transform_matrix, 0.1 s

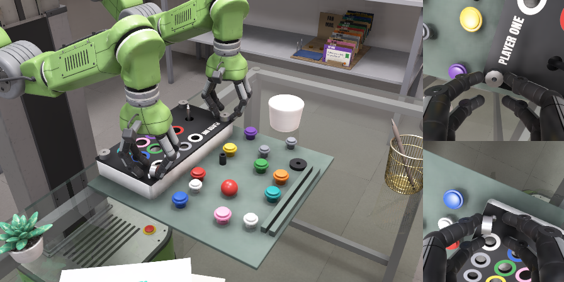R 449 -130 68, 0 0 -100, -92 -39 0, 24, tips 18 -20 146, 18 20 147, -18 20 146, -18 -20 146. L 461 138 71, 0 0 -100, -97 -25 0, 24, tips 18 20 146, 18 -20 146, -18 -20 146, -18 20 146. Base. Camera 912 -600 551, -47 69 -55, 84 55 -2
right matrix: 0.392 -0.920 -0.004 0.449 -0.920 -0.392 0.001 -0.130 -0.003 0.003 -1.000 0.068; gripper: 0.024; thumb: 0.018 -0.020 0.146; index: 0.018 0.020 0.147; middle: -0.018 0.020 0.146; ring: -0.018 -0.020 0.146
left matrix: 0.249 -0.968 -0.004 0.461 -0.968 -0.249 0.003 0.138 -0.003 0.003 -1.000 0.071; gripper: 0.024; thumb: 0.018 0.020 0.146; index: 0.018 -0.020 0.146; middle: -0.018 -0.020 0.146; ring: -0.018 0.020 0.146
base: 0.000 0.000 0.000

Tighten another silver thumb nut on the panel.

right matrix: 0.393 -0.919 0.004 0.449 -0.919 -0.393 0.002 -0.130 0.000 -0.005 -1.000 0.069; gripper: 0.019; thumb: 0.018 -0.021 0.146; index: 0.018 0.015 0.147; middle: -0.018 0.015 0.146; ring: -0.018 -0.015 0.146
left matrix: 0.247 -0.969 -0.003 0.461 -0.969 -0.247 0.003 0.139 -0.004 0.002 -1.000 0.071; gripper: 0.016; thumb: 0.018 0.015 0.146; index: 0.018 -0.016 0.146; middle: -0.018 -0.016 0.146; ring: -0.018 0.016 0.146
